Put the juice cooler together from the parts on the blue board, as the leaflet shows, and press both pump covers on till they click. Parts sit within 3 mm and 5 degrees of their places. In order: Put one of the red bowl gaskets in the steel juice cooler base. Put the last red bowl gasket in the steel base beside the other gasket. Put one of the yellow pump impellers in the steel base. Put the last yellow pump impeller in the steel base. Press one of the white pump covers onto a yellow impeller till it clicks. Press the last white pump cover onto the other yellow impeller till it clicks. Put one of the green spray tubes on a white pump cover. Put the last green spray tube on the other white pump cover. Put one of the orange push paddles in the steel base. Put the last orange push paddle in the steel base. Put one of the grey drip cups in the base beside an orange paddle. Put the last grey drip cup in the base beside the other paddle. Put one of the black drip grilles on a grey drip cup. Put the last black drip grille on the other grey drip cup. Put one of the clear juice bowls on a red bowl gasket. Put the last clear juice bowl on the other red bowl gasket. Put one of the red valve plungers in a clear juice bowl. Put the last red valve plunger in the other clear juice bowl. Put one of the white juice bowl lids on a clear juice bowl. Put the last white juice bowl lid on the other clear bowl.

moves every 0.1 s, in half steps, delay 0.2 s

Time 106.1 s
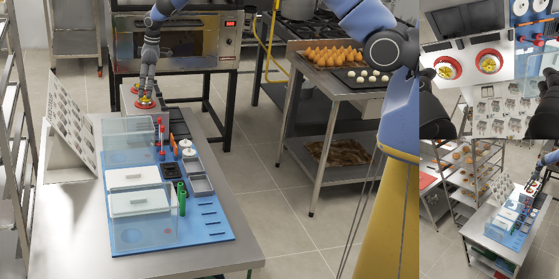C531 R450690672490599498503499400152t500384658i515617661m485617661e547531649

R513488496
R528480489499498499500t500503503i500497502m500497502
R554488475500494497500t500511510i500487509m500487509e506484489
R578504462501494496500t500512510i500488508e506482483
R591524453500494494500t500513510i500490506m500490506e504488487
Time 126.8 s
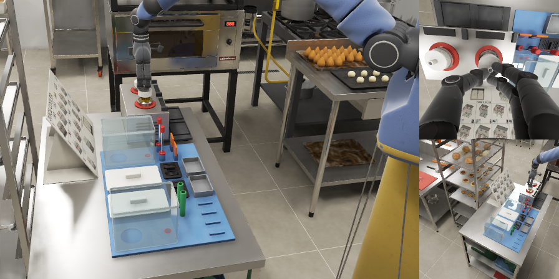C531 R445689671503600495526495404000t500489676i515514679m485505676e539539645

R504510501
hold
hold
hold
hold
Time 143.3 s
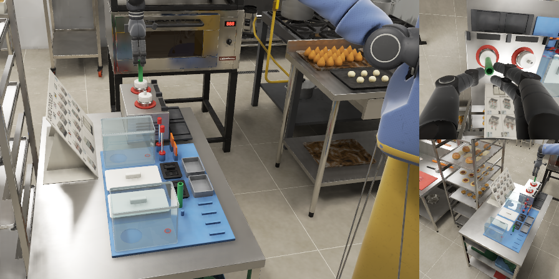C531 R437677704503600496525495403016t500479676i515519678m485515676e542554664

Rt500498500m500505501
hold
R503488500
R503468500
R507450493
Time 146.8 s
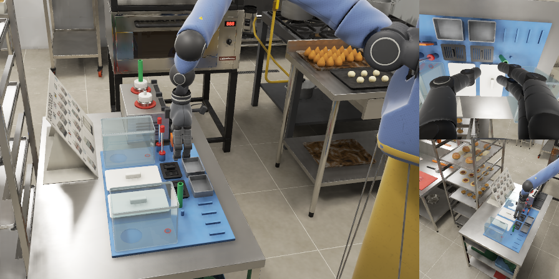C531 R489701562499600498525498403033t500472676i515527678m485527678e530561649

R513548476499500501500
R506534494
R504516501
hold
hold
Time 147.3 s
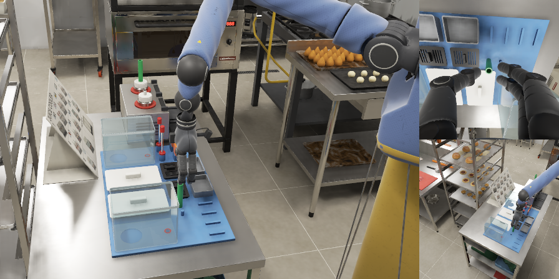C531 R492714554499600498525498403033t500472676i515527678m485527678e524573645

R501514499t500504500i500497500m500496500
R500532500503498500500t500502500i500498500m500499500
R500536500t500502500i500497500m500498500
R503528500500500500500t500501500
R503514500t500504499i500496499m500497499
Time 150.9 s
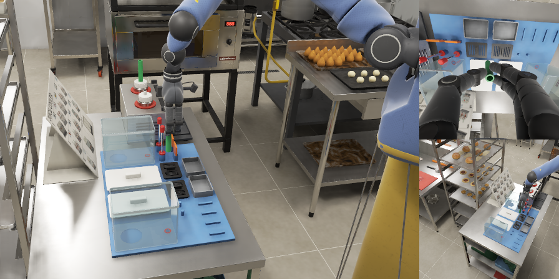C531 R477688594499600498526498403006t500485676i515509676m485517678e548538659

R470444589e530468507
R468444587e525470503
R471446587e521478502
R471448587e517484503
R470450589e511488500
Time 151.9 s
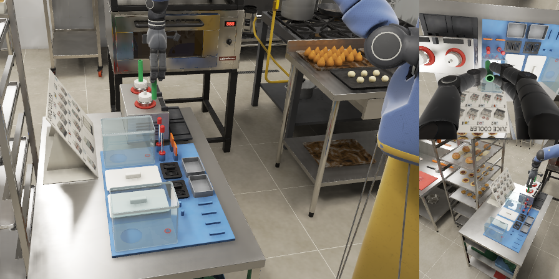C531 R460662643499600498526498403006t500485676i515509676m485517678e563524663

R468494599
R470508589
R477528568
R487538544
R497538517
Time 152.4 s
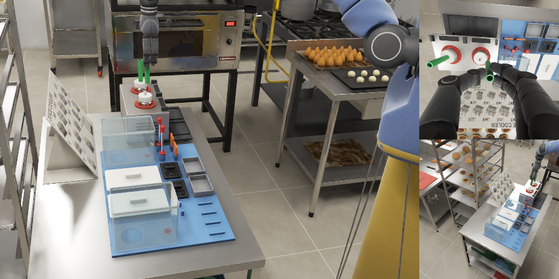C531 R451662668499600497525498403006t500485676i515509676m485517678e558530664

R504526501
R506510497
hold
hold
Ri500499500m500490497
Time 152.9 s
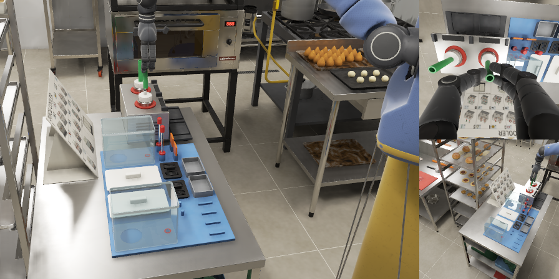C531 R449669672499600498525498403006t500485676i515509676m485517678e557533665

R501498501499500501500
R503498503494500503500
R506500503491500503500
R506500503493500501500t500504499i500501500m500491497
R504500501496500501500m500492497
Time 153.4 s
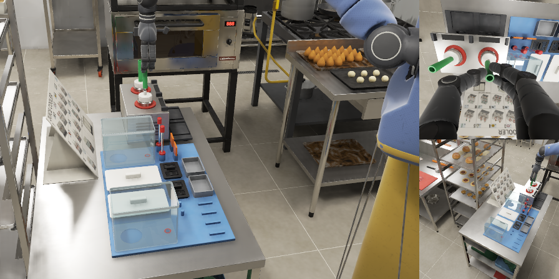C531 R449670672498600496525496403006t500484676i515509676m485516679e558534668

Rt500504499
Rt500504499i500501500
Rt500503499m500493497
R503496500i500501501
R501498501501500499500i500501501
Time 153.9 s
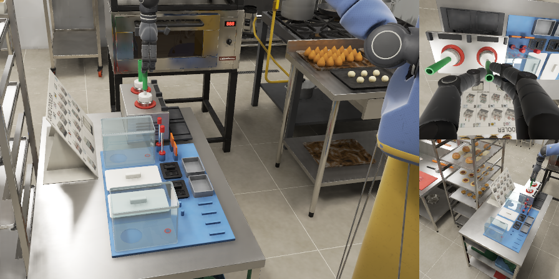C531 R449670672497600493525494403007t500483677i515510676m485516678e559535669

R500500500503500497500
R500504497504500499500
R503504497m500494498
R504502499501500499500
R503500500
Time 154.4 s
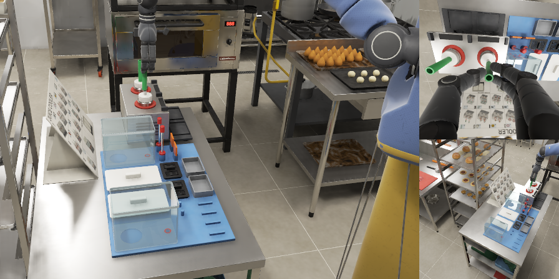C531 R449671672499600495525496403008t500483677i515511677m485516678e557535667

R503502500
R503502500t500503499i500501500
R503504500
R503506500
R503496500
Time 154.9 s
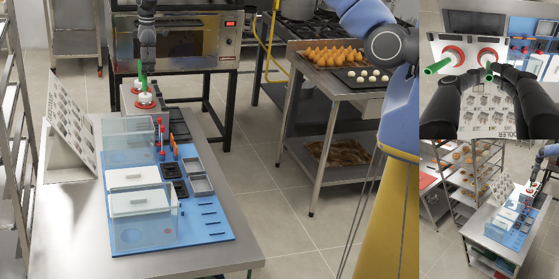C531 R449672672499600495525496403008t500483677i515511677m485516678e556536667

Rt500504499i500499500
hold
hold
hold
hold
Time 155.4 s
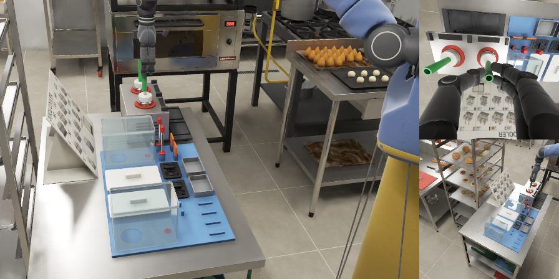C531 R449672672499600495525496403008t500483677i515511677m485516678e556536667

R506492500t500503499i500501500m500495498
R504490501
R503488500
R503488500i500501500m500496499
Rm500495499
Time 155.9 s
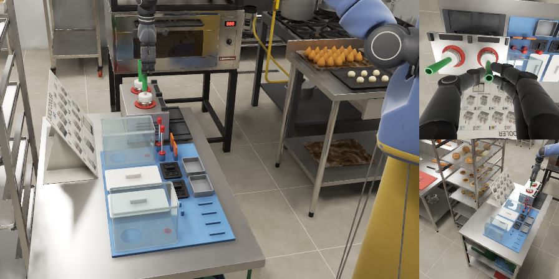C531 R449671672499600495525496403008t500483677i515512677m485516678e556535667

Rm500495498
hold
hold
Rt500504498i500499499
R504498499m500494498
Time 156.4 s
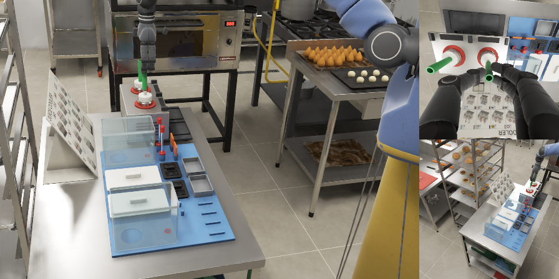C531 R449671672499600495525496403009t500483677i515512677m485516678e556535667

R506502497t500505498i500499500
R504502499t500506498i500498500m500492498
R503502500t500507497m500492497
R503502500i500498499m500491497
R503502500t500506498m500492497
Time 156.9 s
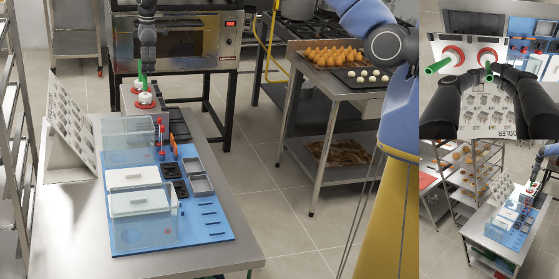C531 R449672672499600495525496403007t500484676i515510677m485516678e556535667

R503502500
R504504501
R506506500
R504506499t500505498
R503506500i500501500
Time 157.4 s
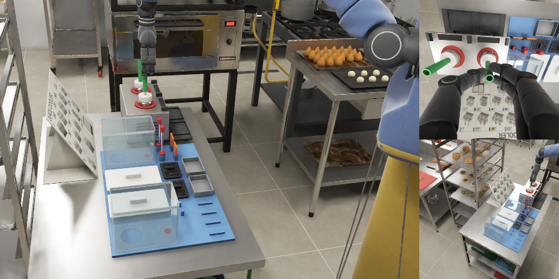C531 R449673672499600495525496403006t500484676i515509676m485516678e556536667

R503506500i500501501
R503506500t500504499m500493498
R503504500m500492497
R503504500m500493497
R503504500i500501500m500493498
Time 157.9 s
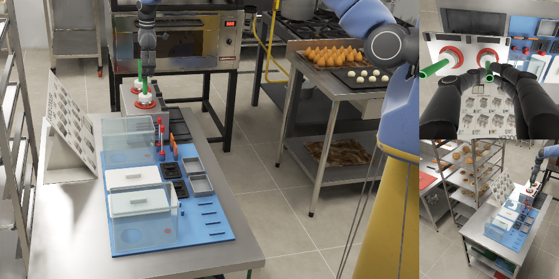C531 R449676672499600495525496403007t500484677i515510677m485516678e555538668

Rt500503499m500494498
R503496500t500502499i500502500m500495498
hold
hold
Rm500496499
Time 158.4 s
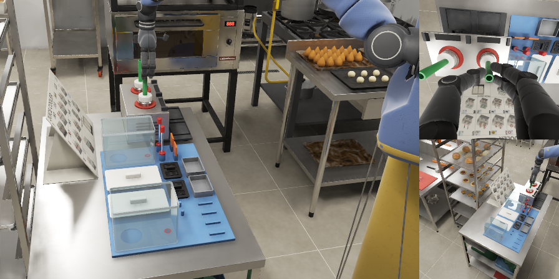C531 R449677672499600495525496403008t500483677i515512677m485516678e555538668

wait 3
Rt500501499m500498499
Rt500499500m500501500
Rt500498500i500502500m500502500
Rt500497500i500504500m500503500
Rt500496500i500505500m500504500
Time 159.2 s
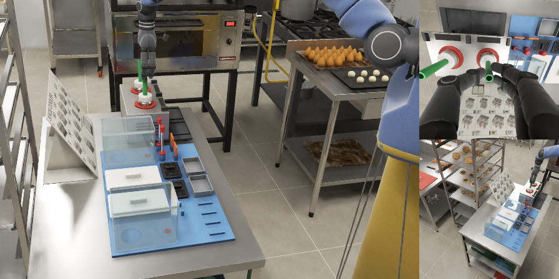C531 R449677672499600495525496403010t500482677i515512677m485517678e555538668

Rt500492500i500510501m500508500
Ri500509501
Ri500507501
hold
hold
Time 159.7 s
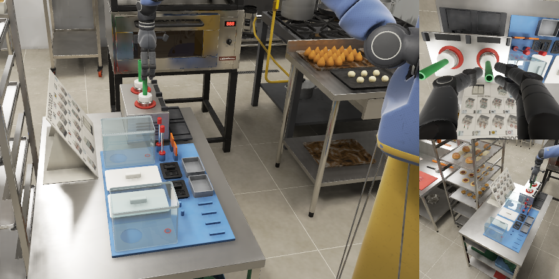C531 R449677672499600495525496403028t500473677i515523678m485525678e555538668

R504482499i500501500
R504464499i500501500
R511456497500498503500
R523462495499498507500t500499500i500502500m500501500
R544476490496498513500t500498500i500502500m500502500e546478530
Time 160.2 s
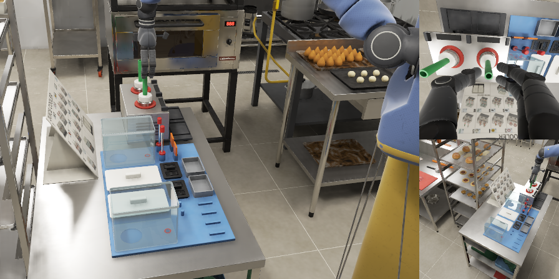C531 R449672672499600495526496403030t500473677i515525678m485526679e557535668

R567492485494496517500i500502500e568476549
R581506477493496521500t500497500i500503500m500503500e583484564
R591522470493496524500i500503500
R592538465493494521500t500496500i500504500m500504500
R587552462493494521500
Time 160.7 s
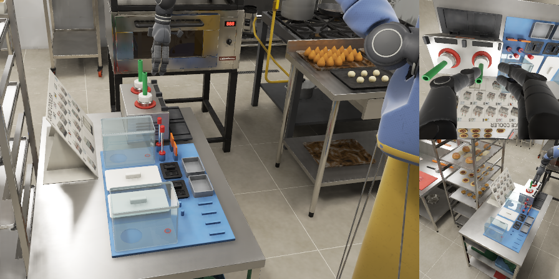C531 R464670667484598492529497404036t500470677i515528678m485529679e580527681

R577564461493496521500t500496500i500504500m500504500
R565576461493496521500
R555584462493494521500t500496500i500505500m500504500
R544590462494494523500
R530594462493494524500
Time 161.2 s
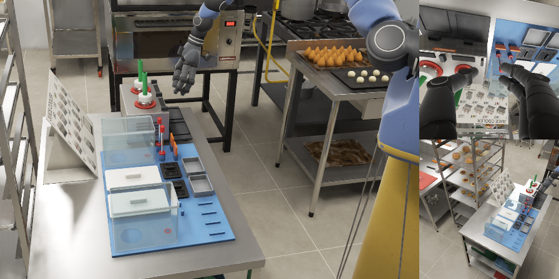C531 R484687656465593486534498406046t500465677i515533678m485534679e593535696

R513598465491494528500
R500596469493494530500
R490586479493494527500
R489572486494496520500
R493552493497498511500
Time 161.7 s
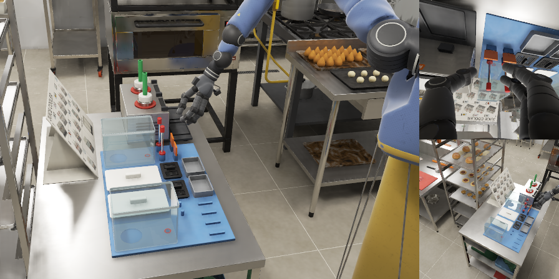C531 R487713647445580477539501408051t500462677i515537678m485536679e589558707

R499532496
R501514499e487524501
hold
hold
hold
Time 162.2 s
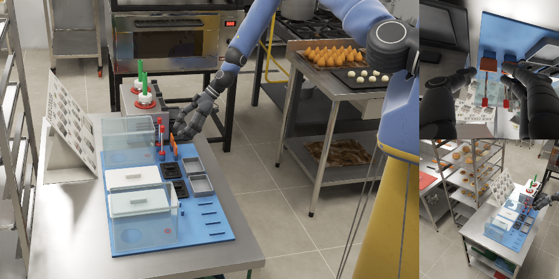C531 R486724646440576475540502409051t500462677i515537678m485536679e586567708

hold
hold
R500500497
R499500496
hold
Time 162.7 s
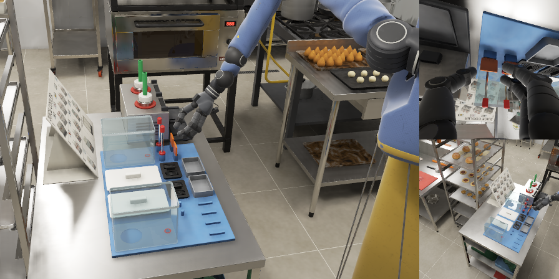C531 R485724646440576475540502409051t500462677i515537678m485536679e585567708

hold
hold
R499500499501500496500t500501500i500498500m500499500
R496504496504500490500
R493506493504498484500
R492506494503498483500
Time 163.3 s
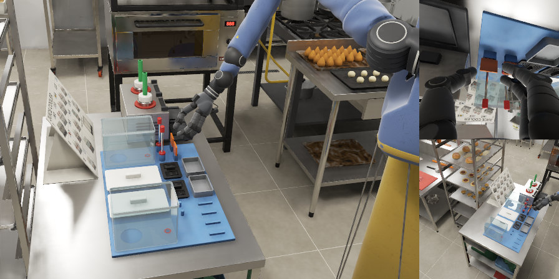C531 R485725646441577475541502409051t500463677i515536678m485536679e583566707

R489510494503498486500
R489512494503500492500
R489514494
R489512494
R494508497
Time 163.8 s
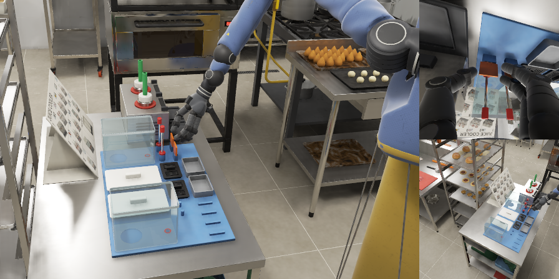C531 R482728645451584477542499409049t500463677i515535678m485535679e577566703

hold
hold
R503496497t500505500i500496500m500494500
Rt500506500i500495500
Rt500506500i500495500m500494500
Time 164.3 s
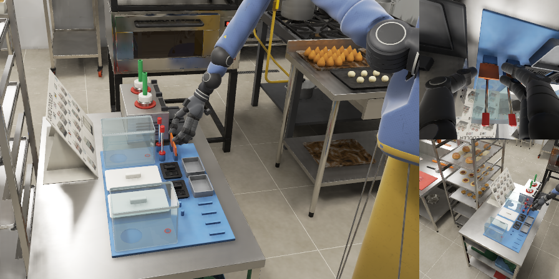C531 R481730645451584477541499409049t500463677i515535678m485535679e576567702

Rt500500499i500495500m500499499
Rt500503499i500499500m500496499
Rt500506498i500498499m500494498
Rt500509498i500497499m500492498
Rt500509498i500496499m500491498
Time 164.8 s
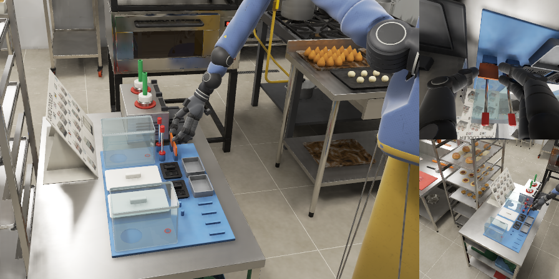C531 R481730645451584477541499409041t500467677i515528678m485532679e576567702

hold
hold
Rm500490497
hold
hold
hold
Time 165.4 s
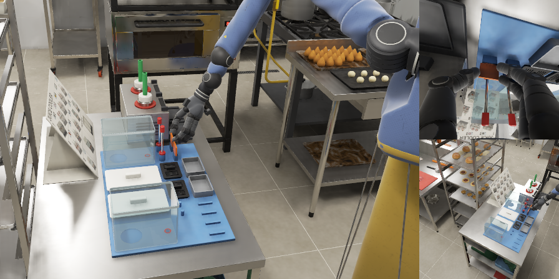C531 R481730645451584477541499409037t500469676i515525677m485532678e576567702

R501476499
R503456500
R507448507
R511450517e530478510
R518454544e539478514
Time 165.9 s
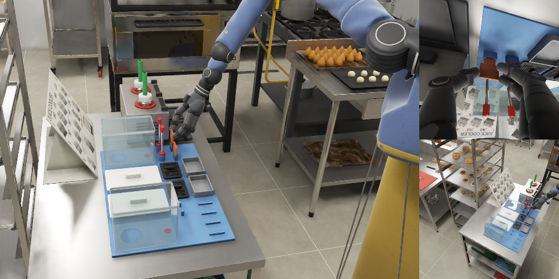C531 R481723646451584477541500409037t500469676i515525677m485532678e580562703

R525460571499498501500
R526464589
R523466598500500503500
R509468600
R494470599500500503500
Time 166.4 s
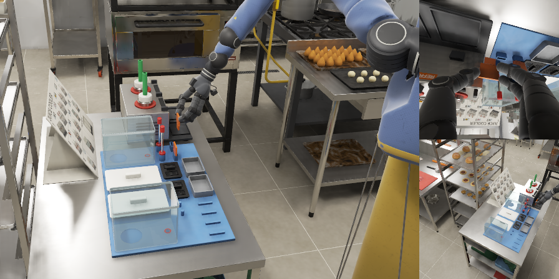C531 R487713665450583477542500409037t500469676i515525677m485533678e595553707

R480476596e518510513
R467480597
R461488594
R460492593500500503500
R460496590
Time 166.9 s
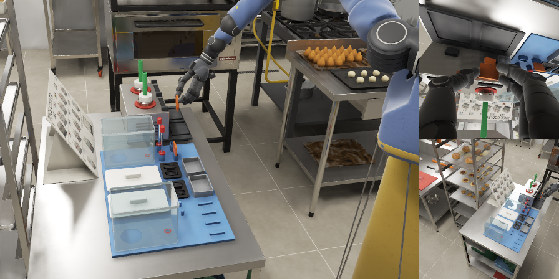C531 R481707692449583476542500409037t500469676i515525677m485532678e601553709

R460498587
R461506566
R467514541
R470518513
R477518497503502503500
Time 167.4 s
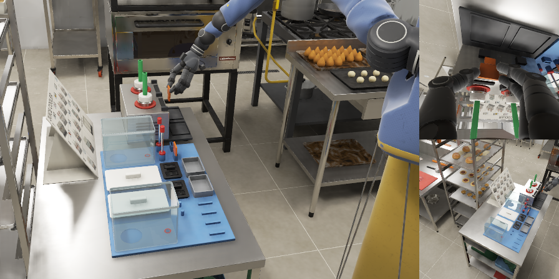C531 R471709713448582475543500410037t500469676i515525677m485532678e596561711

R489512491
hold
R500494497
hold
R500498497
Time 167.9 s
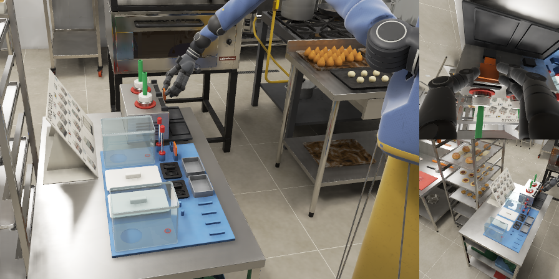C531 R468712713447582476542501409037t500469676i515525677m485532678e594564711

hold
hold
R501498496
R501498496
hold
hold
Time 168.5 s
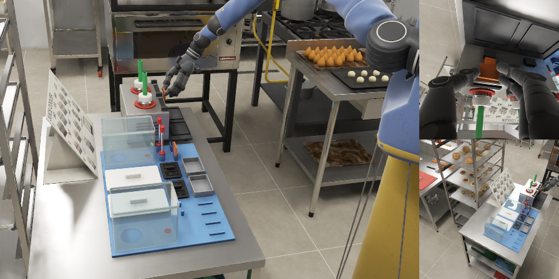C531 R467712713447582477542501409037t500469676i515525677m485532678e593564711

R499498496
R496498496501498499500
R494500494503498500500
R494500494503500500500
R496500493503500500500
R496500493504500499500
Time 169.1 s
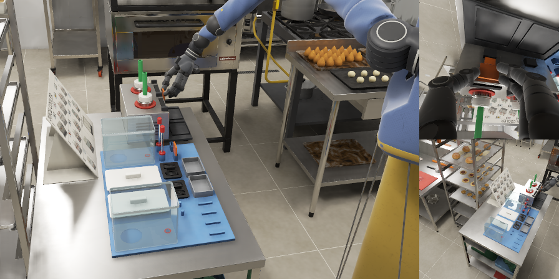C531 R466713712447582477542502409037t500469676i515525677m485532678e592564710

R497500494
R499502496
R500502497
R501502499
R501502499
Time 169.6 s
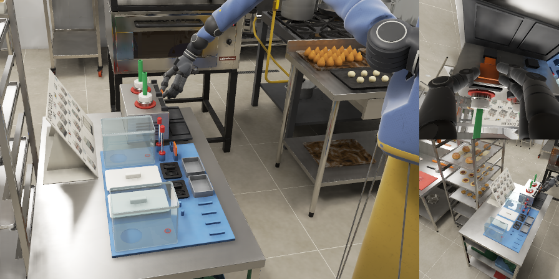C531 R465714712448583479543503410037t500469676i515525677m485532678e590564710

R501502496
R501502496
R501504496
R500506497
R500506497
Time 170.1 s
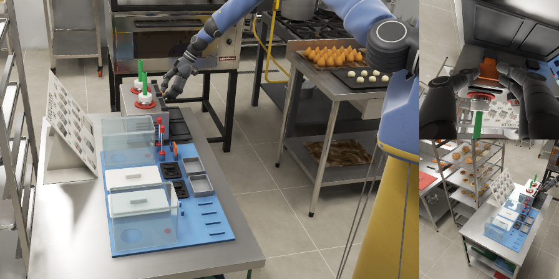C531 R465716712448583479542503410037t500469676i515525677m485532678e589565710

R500506497
R501506496
R501506496
R501506496
R500508497
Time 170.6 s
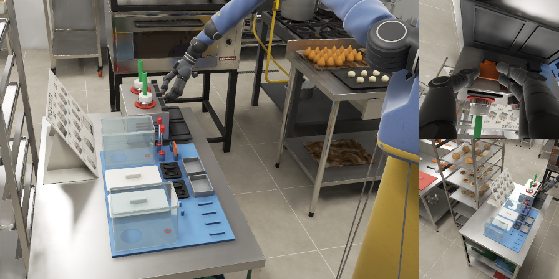C531 R465718712448583479542503410037t500469676i515525677m485532678e588567710

R500508497
hold
R501498499501500501500
R503496497
R501496496500500500500
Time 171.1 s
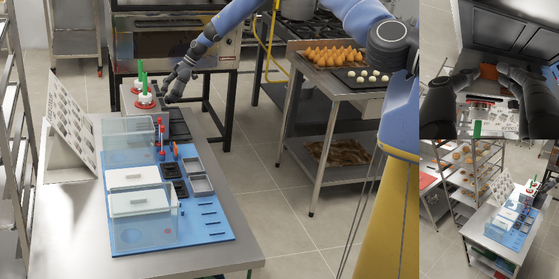C531 R465720712448583479543504410037t500469676i515525677m485532678e588569710

hold
hold
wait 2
Rt500504499m500495499
Rt500501500m500499500
R501498499t500498500i500502500m500501500
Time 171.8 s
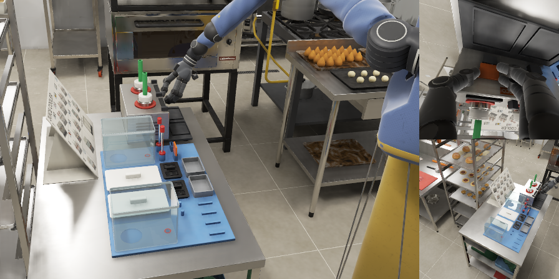C531 R465720712448583479542504410037t500469676i515525677m485532678e588569710

Rt500497500i500503500m500503500
Rt500496500i500505500m500504500
R500496497t500496500i500508501m500504500
Ri500508501m500501500
Rt500498500m500499500
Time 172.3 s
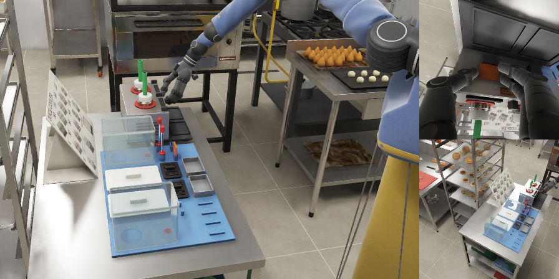C531 R465720712448583479543503410046t500465677i515530677m485537678e588569710

Rt500498500
hold
R507488499t500498500i500501500
R516472502
R524462496501498499500t500499500
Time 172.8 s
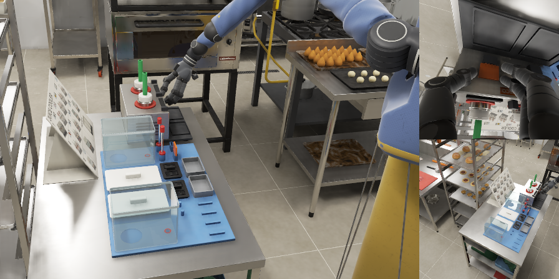C531 R465720712448583479542503410051t500462676i515535678m485536678e588568710

R528462483503498497500t500501500
R530464459503500494500t500501500
R534470430503500492500
R536472411504500490500t500499500i500501500m500501500
R536476403503500489500t500499500
